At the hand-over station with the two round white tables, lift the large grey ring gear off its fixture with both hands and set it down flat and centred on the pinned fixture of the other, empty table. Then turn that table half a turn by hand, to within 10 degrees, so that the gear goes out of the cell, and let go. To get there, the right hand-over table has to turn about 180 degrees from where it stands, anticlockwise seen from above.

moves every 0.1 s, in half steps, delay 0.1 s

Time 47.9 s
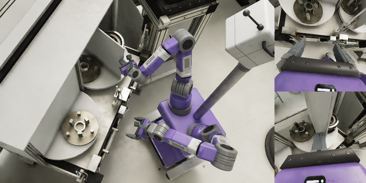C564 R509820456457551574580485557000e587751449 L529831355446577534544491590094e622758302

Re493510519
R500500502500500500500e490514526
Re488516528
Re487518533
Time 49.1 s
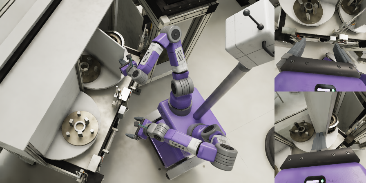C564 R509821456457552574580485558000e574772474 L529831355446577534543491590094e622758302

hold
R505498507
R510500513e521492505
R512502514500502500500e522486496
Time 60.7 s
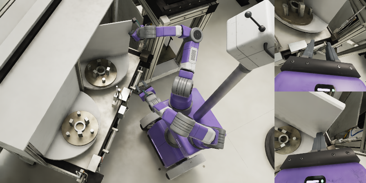C564 R522820511457575551557478580000e618797495 L544852427465550579578470554043e587768335

R475508559507496503500 L490476400485488494500
R473508557506496501500 L482472400483486495510
R473508555507496503500 L474470401483484495500
R471506555507494503500 L468470402481482495511
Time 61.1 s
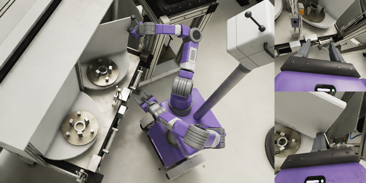C564 R520820517455573551553476581000e617798496 L542846404459560569571474566066e599761319

R470506554507494503500 L468468402481482497500
R468506552507494505500 L466466402481482497511
R468504550507494505500 L468468402481482495500e548500448
R467504548507494505500e485520509 L468468406481484497506e544498462
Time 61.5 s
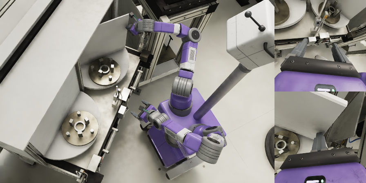C564 R517820523452572550549474583000e616800496 L535838381452570553560482578088e611760306

R465504548509492505500 L473472423486486498500e537496478
R465504546509492505500 L478480443489490498500e526496488
R463504547507492507500 L487492472493494497500e513498496
R461502545507492507500 L493500495
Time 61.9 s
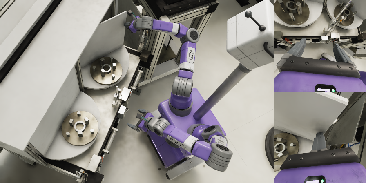C564 R514820527449570550545472585000e614803498 L532833367449574544554488583094e617760302

R459502545509492507500 L494502503
R458502543509492507500
R456502542509492507500
R456502540509492507500
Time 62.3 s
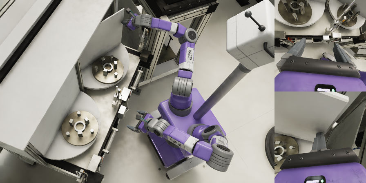C564 R510820533445567549541471586000e612805498 L532833367449574543553488584094e617760302

R456502538509492507500
R455502536511490506500
R455504534511490508500
R453504532510490509500
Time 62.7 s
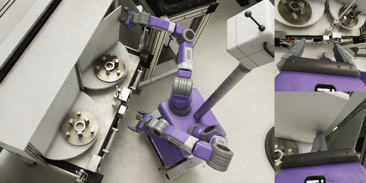C564 R504820538439563549536467587000e610807499 L532833367449574543553488584094e617760302

R451504532509490507500
R450504530510490509500
R450504528510490509500
R454504526510490509500
